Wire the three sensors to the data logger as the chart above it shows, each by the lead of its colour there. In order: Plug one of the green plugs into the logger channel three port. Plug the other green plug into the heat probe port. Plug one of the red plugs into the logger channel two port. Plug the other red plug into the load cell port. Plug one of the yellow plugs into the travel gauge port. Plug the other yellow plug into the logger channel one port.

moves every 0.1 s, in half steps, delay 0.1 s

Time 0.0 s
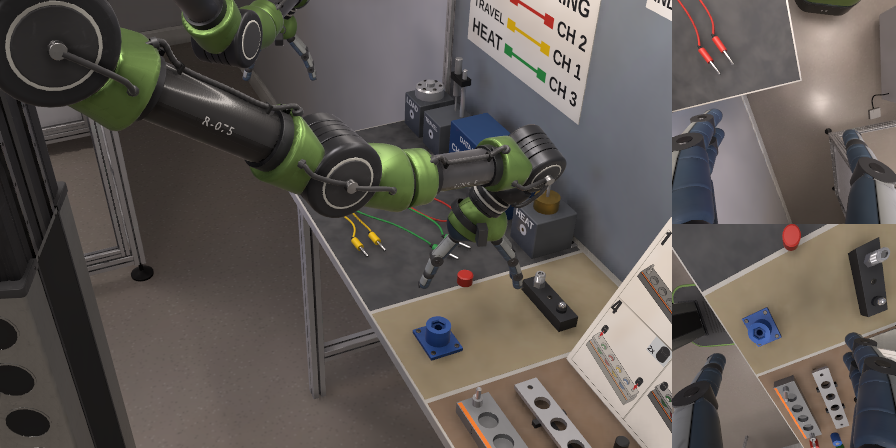C537 R547713491500600500600500504126t500425646i512574647m488574647e492632452 L463704660500600500400500496126t500575645i512426647m488426647e447646581

R497498496 L498498498
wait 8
R497498496502498500500 L501498494500502500500t500499500i500501500m500501500
R501504494503488495500 L510496476502510500500t500491500i500509500m500509500
R504510489505476493500 L523496456502520498500t500488500i500512500m500512500
R512516484506460489500 L539496429502534498500t500489500i500511500m500511500
R515518479508446487500 L550496409504544497500t500489500i500511500m500511500
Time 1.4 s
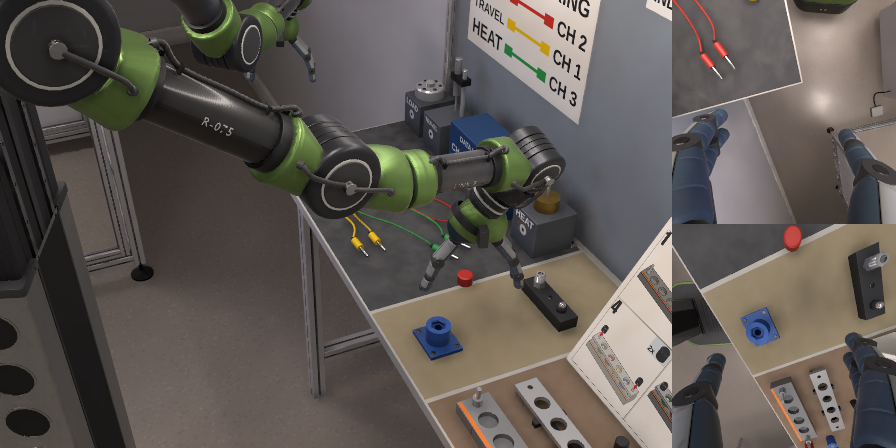C537 R548714491501600501600498510126t500425646i512574647m488574647e492633452 L464704657500600500400500501117t500568646i512434647m488434647e446648578

R520516476507436483500 L559496393504554497500t500489500i500511500m500511500
R522512474507432481500 L564496384504558497500t500489500i500511500m500511500
R520508472505430479500 L566496375504560497500t500489500i500511500m500511500
R513506469503428479500 L566496371504560497500t500489498i500511497m500511497
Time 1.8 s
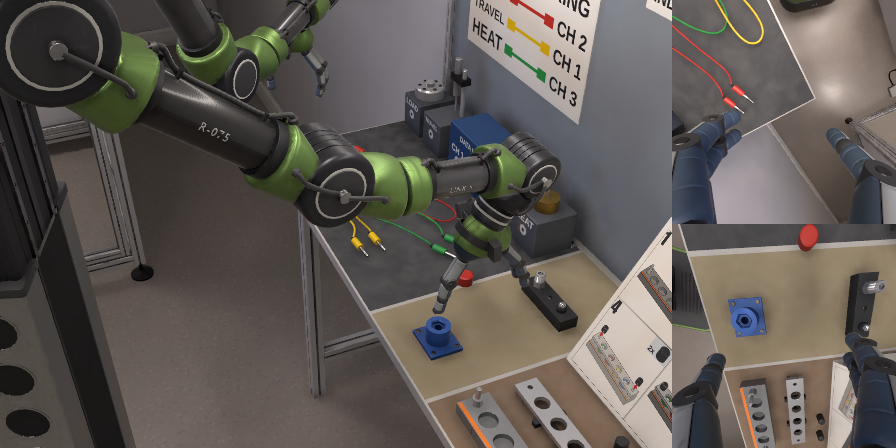C537 R552717488509599508590489541126t500425646i512574647m488574647e489635451 L474703641502600502404501528091t500555646i512447647m488447647e445657562

R507500468501428480500 L563496368506560497500t500489494i500511493m500511493
R502494465498428478500 L562496370506560497500t500488489i500512488m500512488
R496486462498428478500 L562496372506560497500t500488485i500512486m500512486
R489480457496428478500 L560496374506560497500t500489489i500511490m500511490
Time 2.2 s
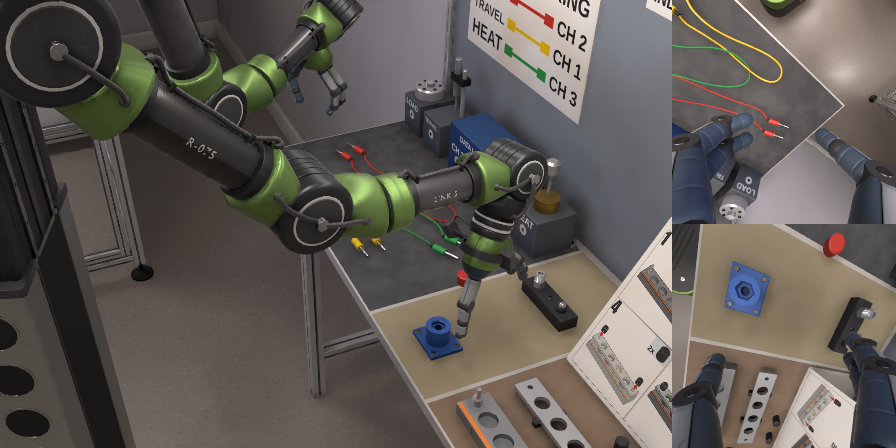C537 R554717483516598514564479574126t500425646i512574647m488574647e482643447 L485703620504600504419500559062t500541641i512461641m488461641e439663544

R482476454494428479500 L558494373506560497500t500489494i500511495m500511495
R478472453492430477500 L558494371506560497500t500490498i500510499m500510499
R476470451490430475500 L558494371506560497500t500494499i500505499m500505499
R473466450490430475500 L558496373506560497500
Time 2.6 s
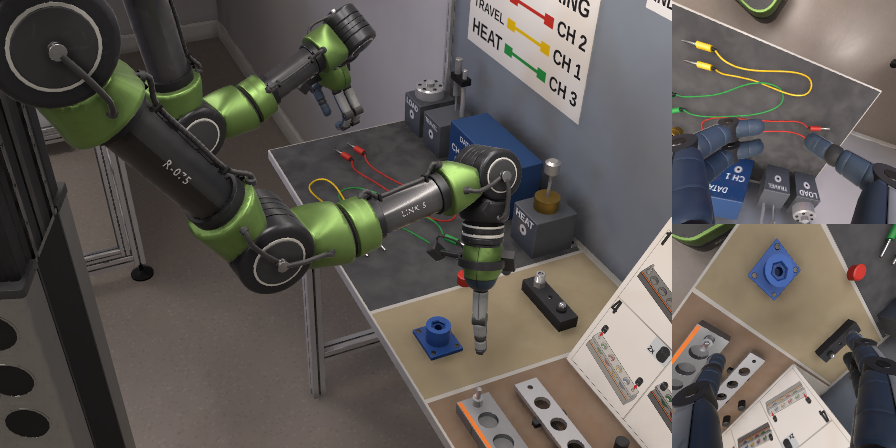C537 R553714477521596520526475593126t500425646i512574647m488574647e470653440 L495702600506600506444498583035t500527630i512475631m488475631e432665533

R471466446488430476500 L553496382506556499500t500495498i500503499m500503499
R468466444488430476500 L549496393506550499500t500498500i500502500m500502500
R465468445488432474500 L540496412506542499500t500496498i500503499m500503499
R463466447487432472500 L531496432504534497500t500501500i500500501m500500501
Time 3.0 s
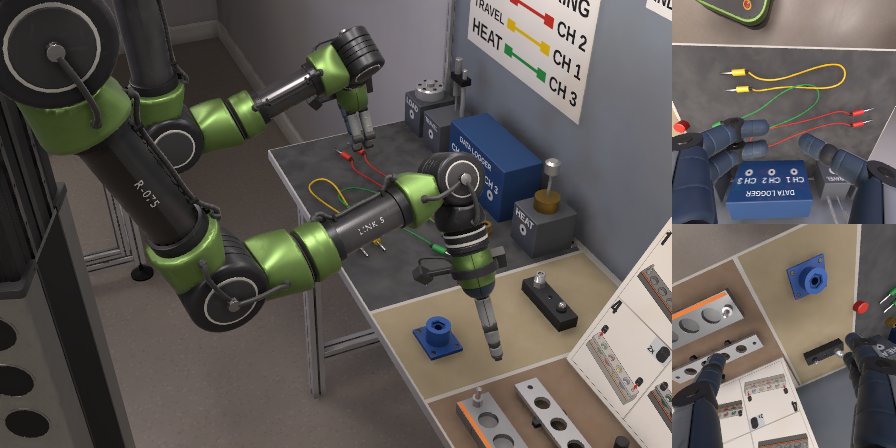C537 R548708467525594524479481596126t500425646i512574647m488574647e452662430 L506702578509599508477494597026t500522629i512478630m488478630e424665528

R463466449485432472500 L517496457t500500501i500500501m500500501
R463466449485432472500 L509496478500510498500i500500501m500500501
R463468449483434470500 L501498492
R462470452483434470500
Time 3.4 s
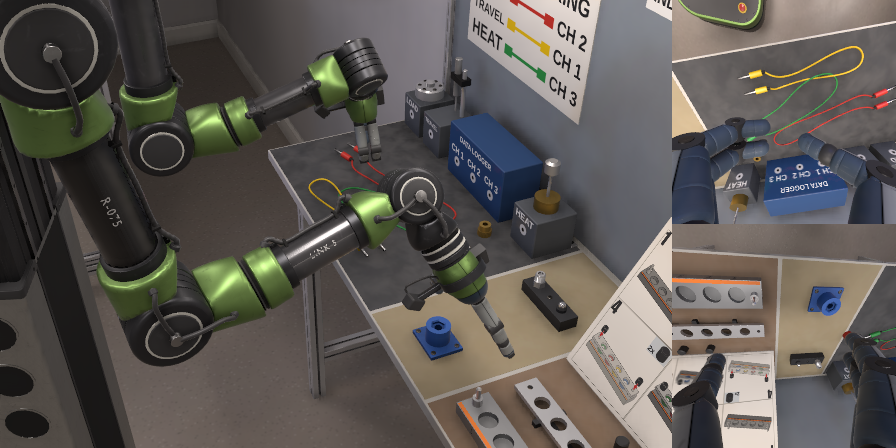C537 R543703460529592527446493584126t500425646i512574647m488574647e440665423 L509701571511599508488493599026t500522629i512479631m488479631e423665528

R460470452481434469500
R460470454481436469500
R462472456481442471500
R465474461483448472500
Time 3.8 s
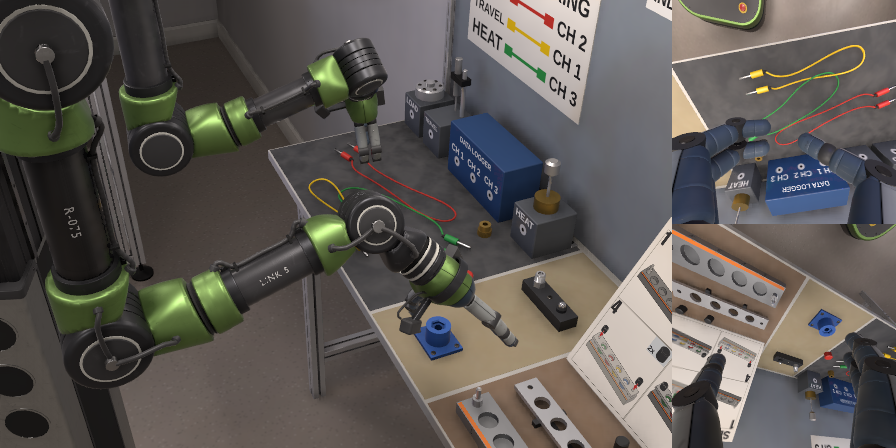C537 R536697451534589530417514553126t500425646i512574647m488574647e420665415 L509701571511599508489493599026t500522630i512479631m488479631e423665528

R470478466486458476500
R477482473488466480500
R485488482
hold
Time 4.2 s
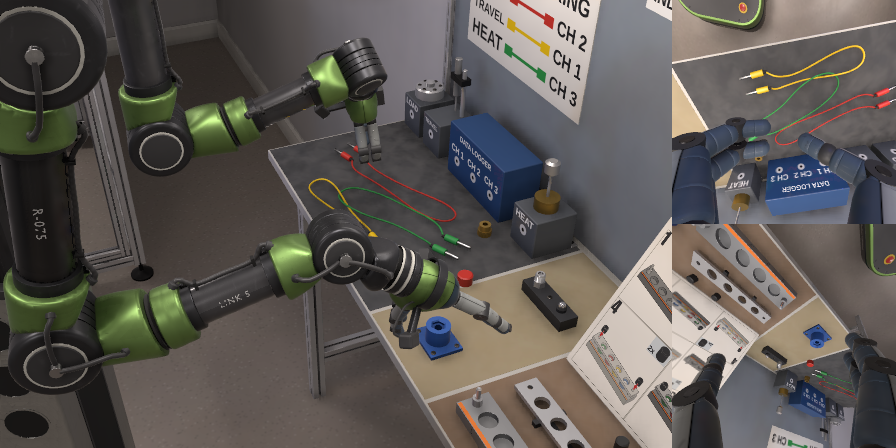C537 R532694446538587531409529530126t500425646i512574647m488574647e411663414 L509701571511599508489493599026t500522630i512479631m488479631e423665528

R495498497500496498500
hold
hold
hold
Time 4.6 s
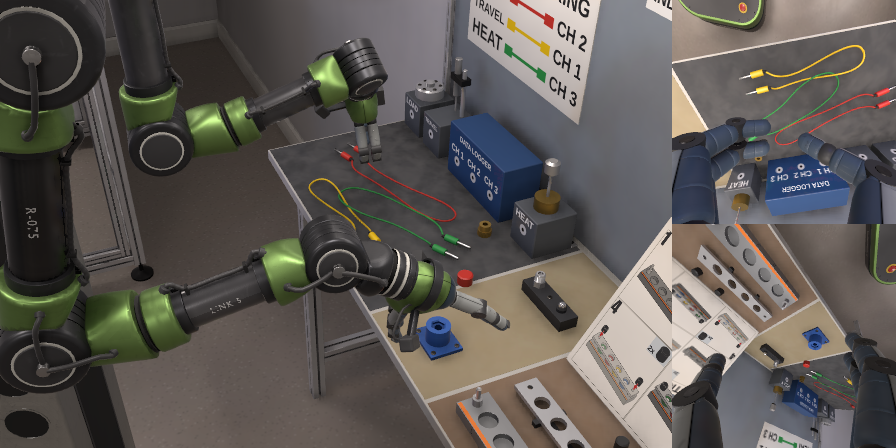C537 R531693445539587532409531527126t500425646i512574647m488574647e410663414 L509701571511599508489493599026t500522630i512479631m488479631e423665528

hold
hold
hold
R496498501 L496498499
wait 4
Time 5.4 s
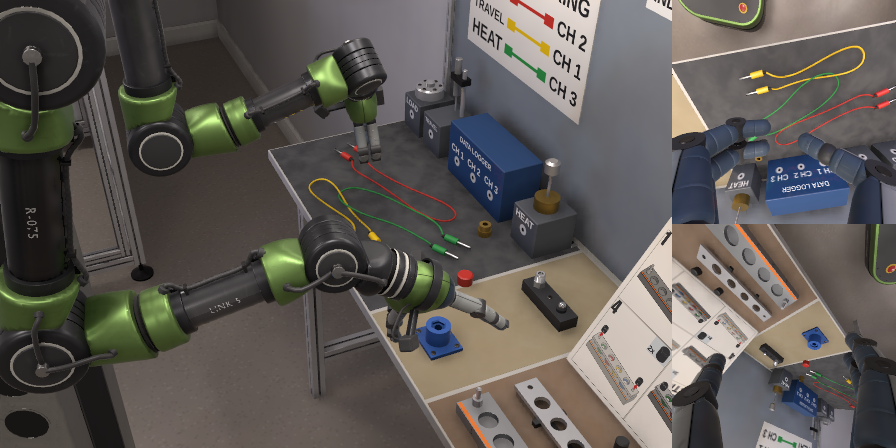C537 R531693446539587532409531527126t500425646i512574647m488574647e410663413 L509701571511599508489493599026t500522630i512479631m488479631e423665528

R498500498 B500501500
B501508500
B502521500
B503536500
B504547500
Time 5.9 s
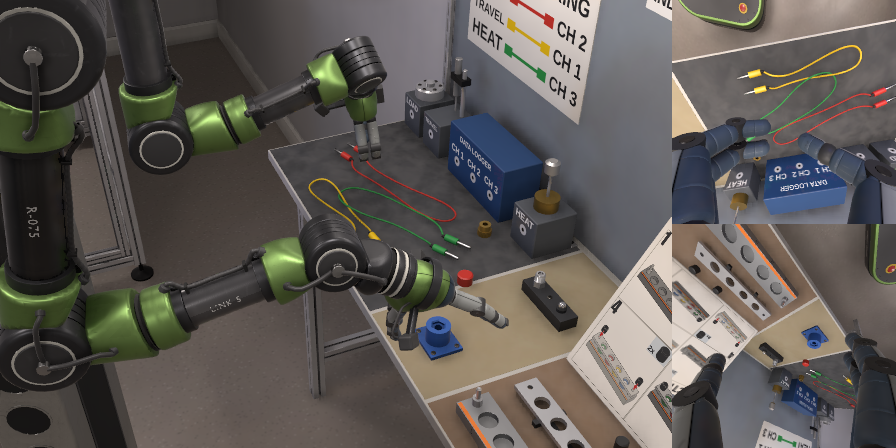C537 R531694449539586532409531527126t500425646i512574647m488574647e410663422 L509700574511599509489492599026t500522630i512479631m488479631e423665536

B505551499
B505550499
B504543500
B503531500
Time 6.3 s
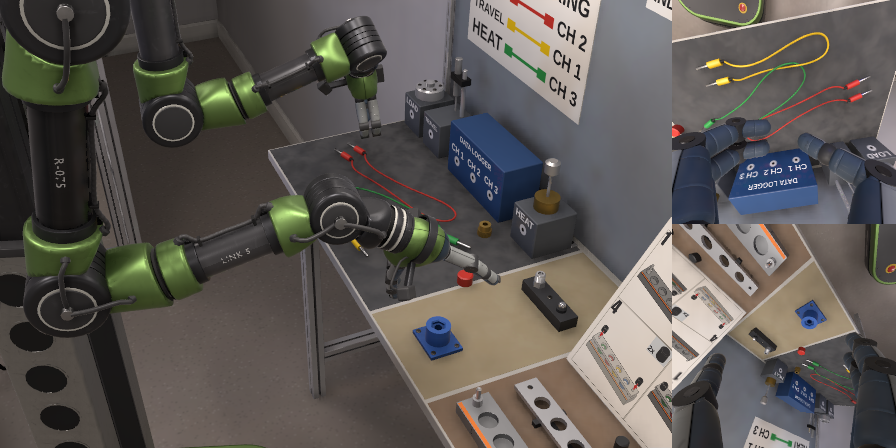C537 R532693471539587531409531527126t500425646i512574647m488574647e411663438 L510702596511599508489494599026t500522630i512479631m488479631e424665552

B501515500
hold
hold
R497498494500500500500
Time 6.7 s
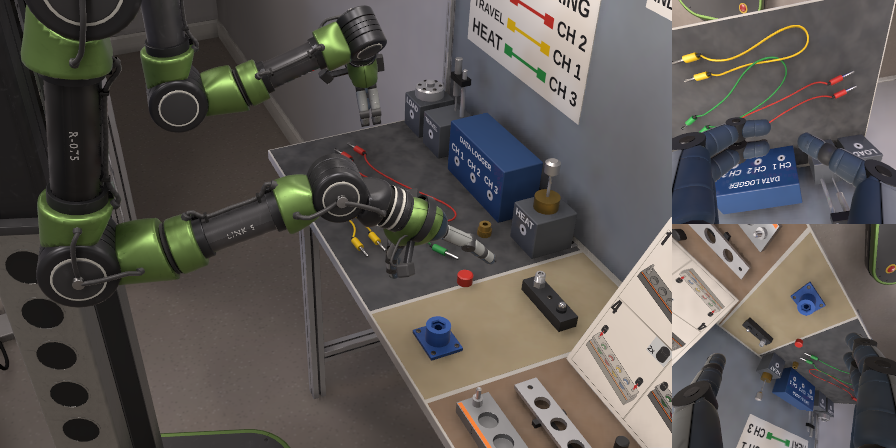C537 R532693479539587531409531527126t500425646i512574647m488574647e411663447 L510701604511599508489493599026t500522630i512479631m488479631e424665561

hold
hold
hold
hold
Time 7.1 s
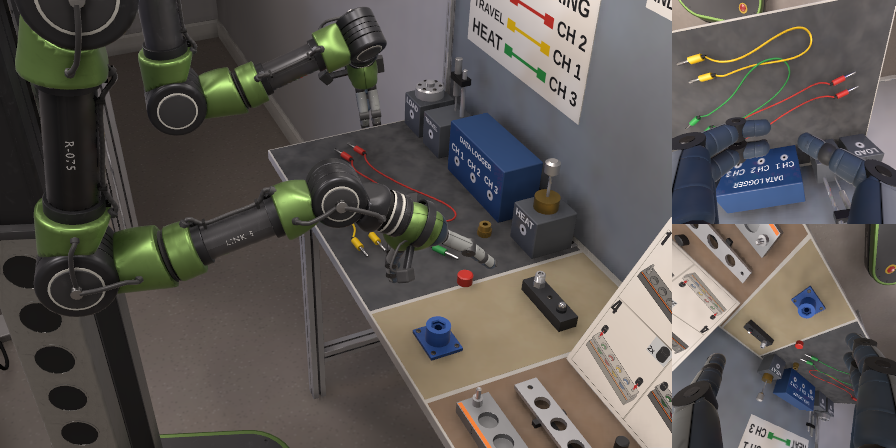C537 R532693477539587531409531527126t500425646i512574647m488574647e411663446 L511701603511599508489493599026t500522630i512479631m488479631e425665560

hold
hold
R497500496
hold
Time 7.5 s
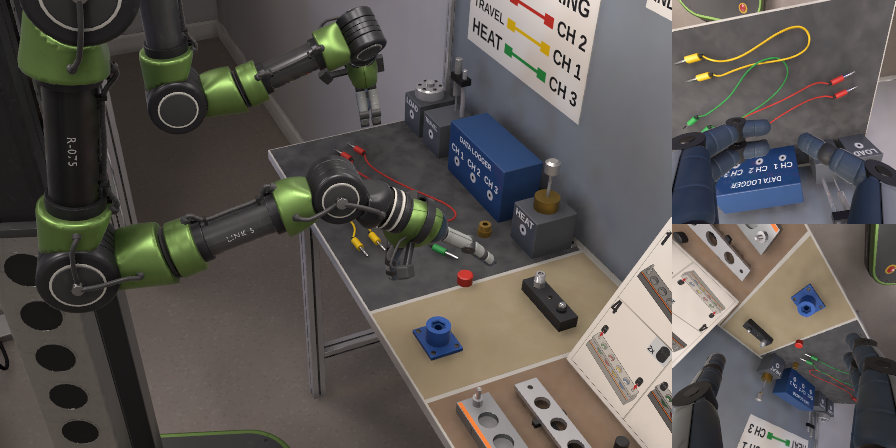C537 R532693478539587531409531527126t500425646i512574647m488574647e411663446 L510701603511599508489493599026t500522630i512479631m488479631e424665561

hold
hold
R498504500 L498504500
R498516498e500518500 L498516498e500518500
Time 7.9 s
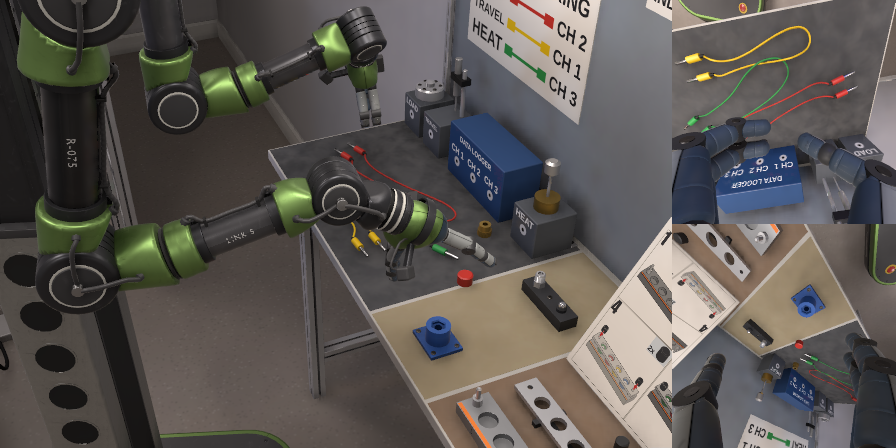C537 R532693478539587531409531527126t500425646i512574647m488574647e411663446 L511701603511599508489493599026t500522630i512479631m488479631e424665561

R496534499e500536500 L496534499e500536500
R498552498e500552500 L498552498e500552500
R498564500e498556500 L498564500e498556500
R498564500e498556500 L498564500e498556500
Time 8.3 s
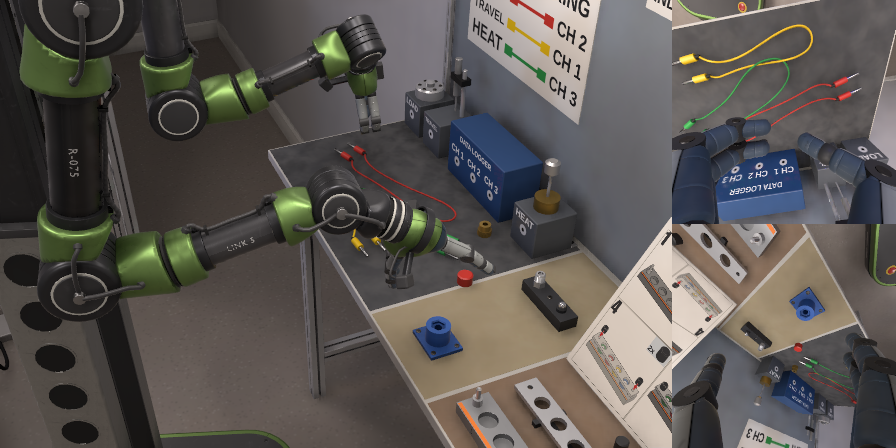C537 R532698478539587531409531527126t500425646i512574647m488574647e411668446 L510706603511599508489493599026t500522630i512479631m488479631e424670561

R498562500e498556500 L498562500e498556500
R498554498e500556500 L498554498e500556500
R498554498e500556500 L498554498e500556500
R498554498e500556500 L498552498e500556500
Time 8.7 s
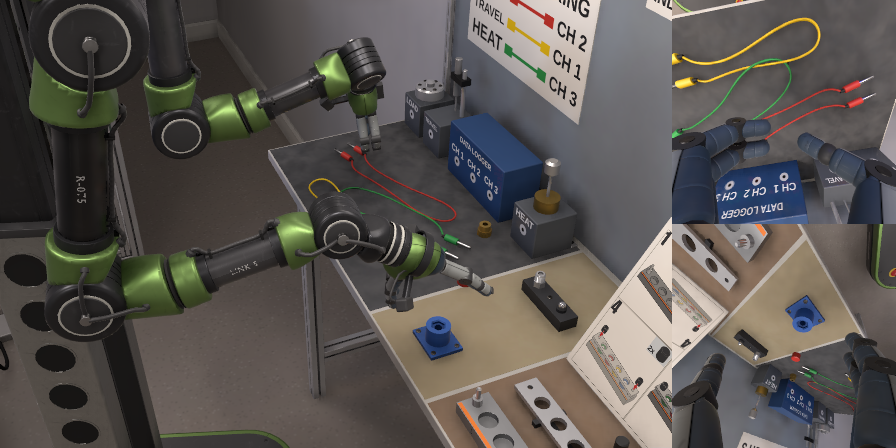C537 R532709478539587531409531527126t500425646i512574647m488574647e411677446 L510717603511599508489493599026t500522630i512479631m488479631e424679560

R498554500e500556500 L498552500e500556500
R498546500e502556500 L498544500e502556500
R498530500e502544500 L498530500e502544502
hold
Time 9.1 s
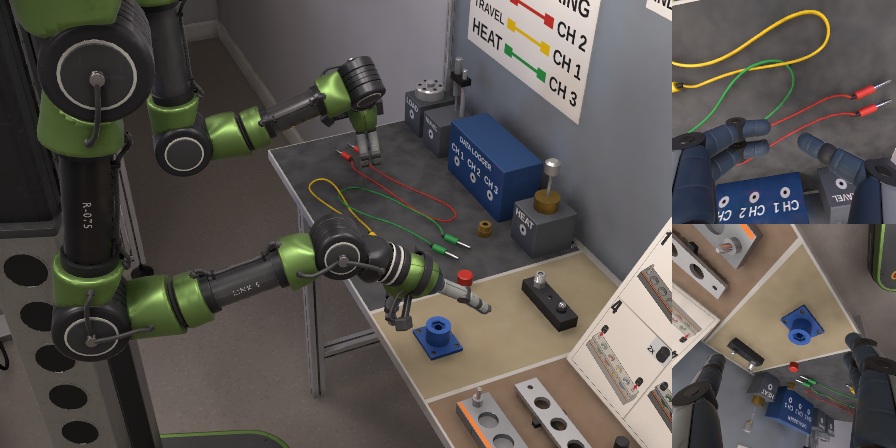C537 R532718478539587531409531527126t500425646i512574647m488574647e411686446 L510726603511599508489493599026t500522630i512479631m488479631e424688561

hold
hold
hold
L511498478500508502500
L525496455501518504500
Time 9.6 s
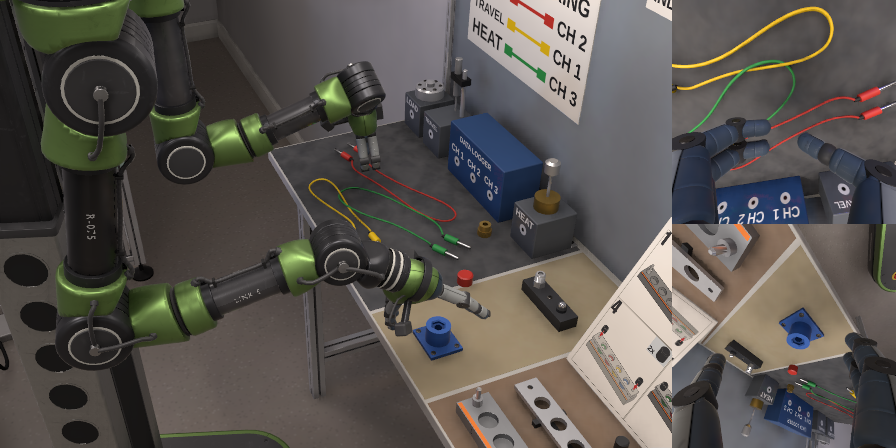C537 R532720478539587531409531527126t500425646i512574647m488574647e411689446 L510727603511599508489493599026t500522630i512479631m488479631e424691561

L543494428499530506500
L554492410499538506500
L564492396499544508500
L571496389497546509500
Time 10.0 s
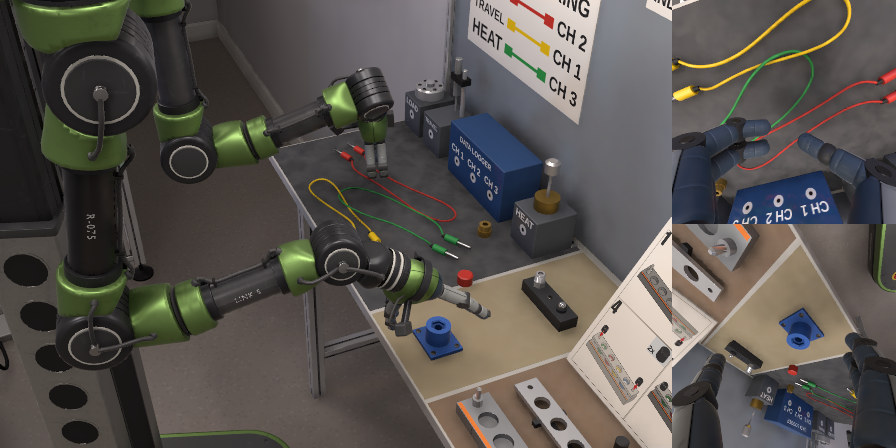C537 R532720478539587531409531527126t500425646i512574647m488574647e411689446 L518727592509599507506493600026t500522630i512479631m488479631e429691561

L574500382497548509500
L573506378495550507500
L571512379495550507500
L569518379495550507500
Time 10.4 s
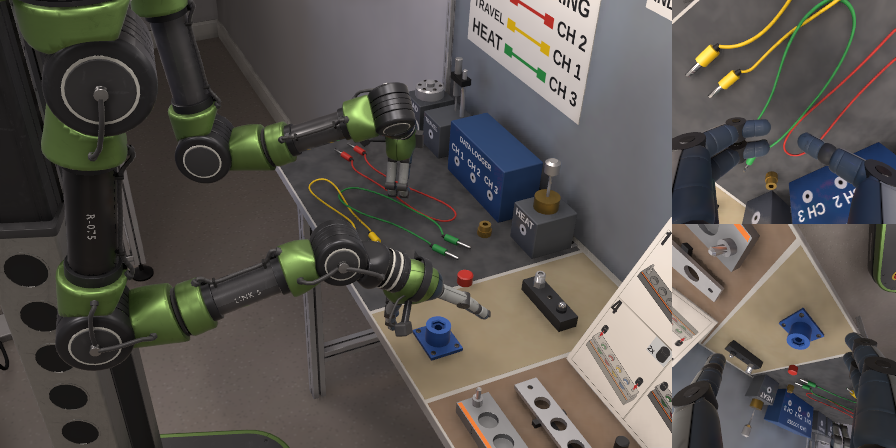C537 R532720478539587531409531527126t500425646i512574647m488574647e411689446 L528727575505600504530494595026t500522630i512479631m488479631e436691560

L561528393497546507500
L554538408497542505500
L536548435497536505500
L520552460496528503500
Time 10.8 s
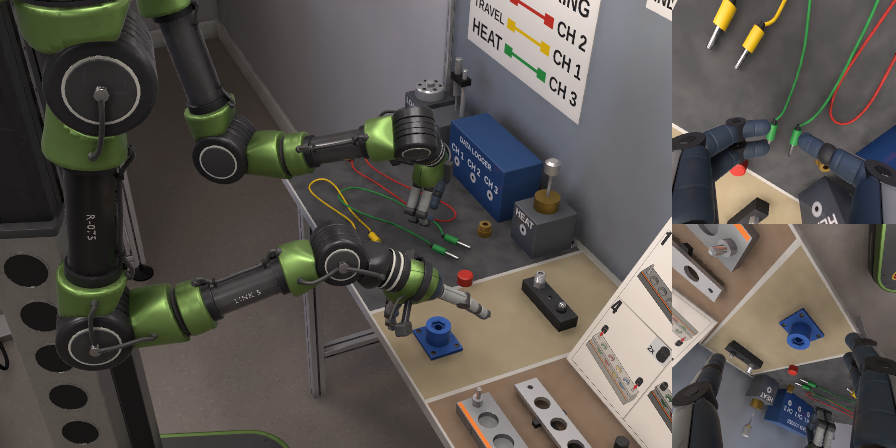C537 R532720478539587531409531527126t500425646i512574647m488574647e411689446 L540732555501600502557498582026t500522630i512479631m488479631e446689557

L505538481
L499520494
hold
hold
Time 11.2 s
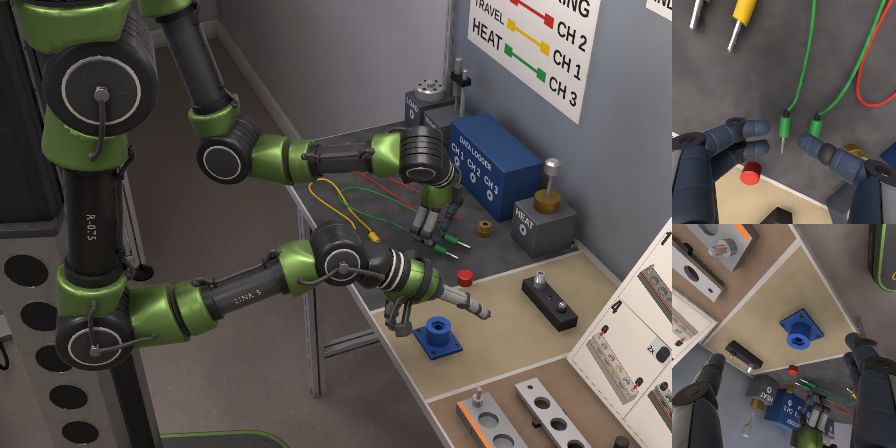C537 R532720478539587531409531527126t500425646i512574647m488574647e411689446 L542738551500600501564500577026t500522630i512479631m488479631e446689556

hold
L498516500498502500500
L498532500
L498542502
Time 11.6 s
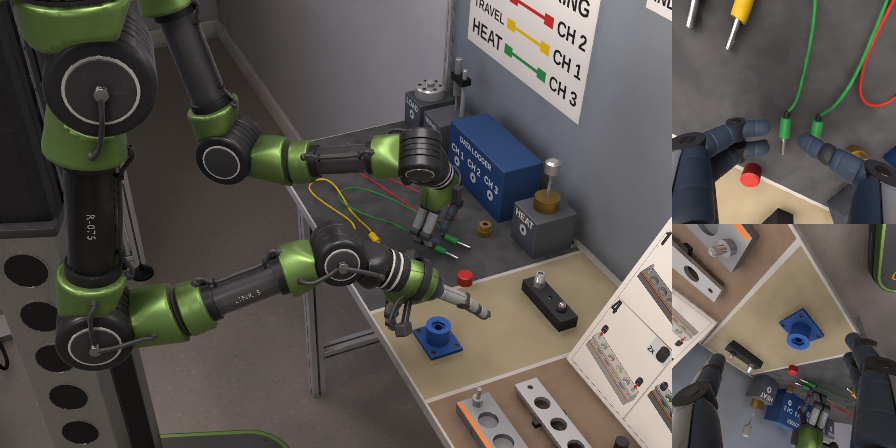C537 R532720478539587531409531527126t500425646i512574647m488574647e411689446 L542740551500600500565500576026t500522630i512479631m488479631e446689557

L500540502500502500500
L500534500
L498528500
L498518500
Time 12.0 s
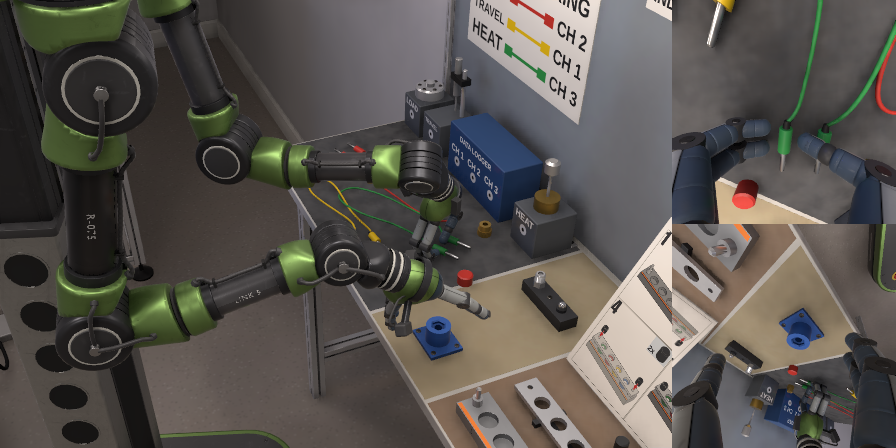C537 R532720478539587531409531527126t500425646i512574647m488574647e411689446 L542746551500600500565500576026t500522630i512479631m488479631e446689557

hold
hold
hold
Lt500496501i500505500m500505500
hold
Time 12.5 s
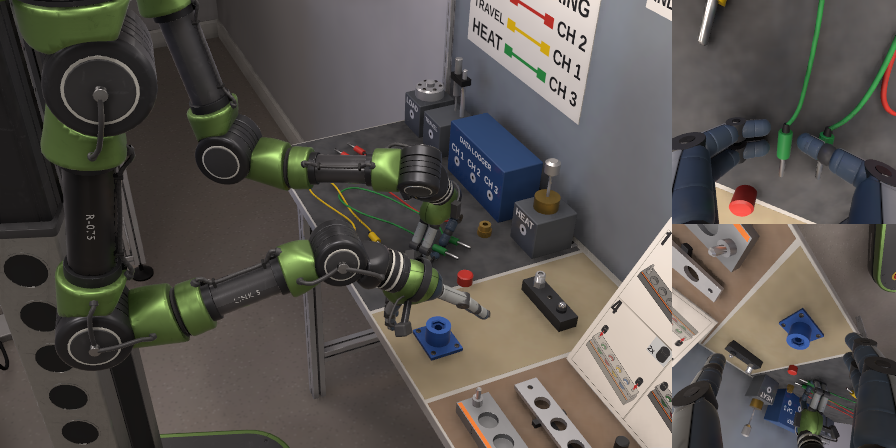C537 R532720478539587531409531527126t500425646i512574647m488574647e411689446 L542747551500600500566500575025t500521629i512479631m488479631e446689557

Lt500496501i500505500m500505500
Lt500495500i500505500m500505500
Lt500495500i500505500m500505500
Lt500495500i500505500m500505500
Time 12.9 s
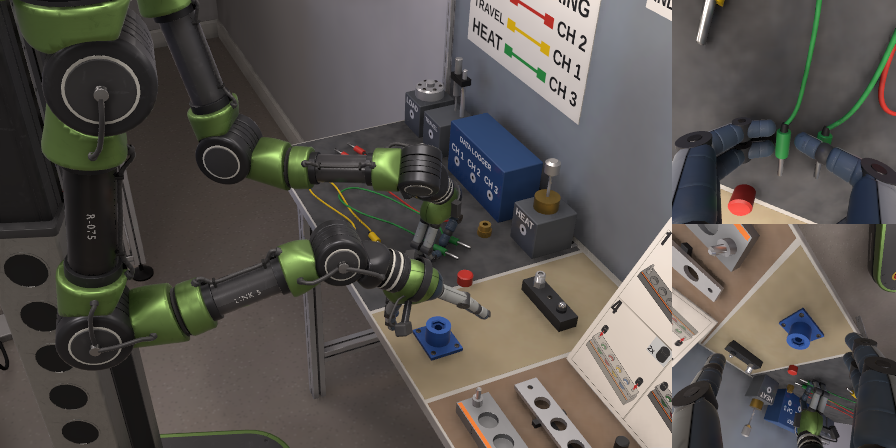C537 R532720478539587531409531527126t500425646i512574647m488574647e411689446 L542747551500600500566500575015t500518630i512485631m488485631e446689557

L495504497t500495500i500505500m500505500
Lt500497500i500505500m500501500
Lt500499499i500501499m500501499
L496502499t500497498i500502498m500502498
